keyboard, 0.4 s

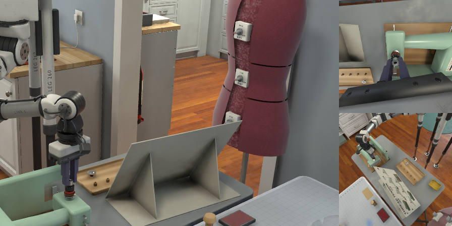R -231 729 1292, -1 100 1, -63 0 -78, 17. Base. Camera 901, 3 37 93, 100 -7 0

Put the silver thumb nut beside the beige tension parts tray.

> d1 r2 x3
